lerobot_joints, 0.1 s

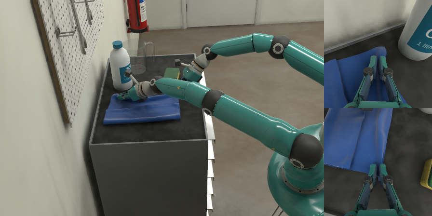R joints -18 67 49 14 40 125, 701 106 981, 33 57 -75, 87 -50 0, 6. L joints 3 74 32 -64 22 -130, 867 286 980, 83 22 -51, 25 -97 0, 6. Torso joints 574. Camera -274 1101 1945, 59 -54 -60, -71 -70 -6
{"right_j1.pos": -17.9, "right_j2.pos": 67.3, "right_j3.pos": 49.3, "right_j4.pos": 14.1, "right_j5.pos": 40.4, "right_j6.pos": 125.4, "right_grip.pos": 7, "left_j1.pos": 3.1, "left_j2.pos": 73.5, "left_j3.pos": 32.0, "left_j4.pos": -63.7, "left_j5.pos": 22.1, "left_j6.pos": -130.3, "left_grip.pos": 6, "t1.pos": 573.9}

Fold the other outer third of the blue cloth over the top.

{"right_j1.pos": -17.9, "right_j2.pos": 68.0, "right_j3.pos": 48.4, "right_j4.pos": 13.7, "right_j5.pos": 40.9, "right_j6.pos": 125.7, "right_grip.pos": 7, "left_j1.pos": 3.3, "left_j2.pos": 74.7, "left_j3.pos": 30.2, "left_j4.pos": -61.0, "left_j5.pos": 22.7, "left_j6.pos": -133.0, "left_grip.pos": 7, "t1.pos": 573.4}
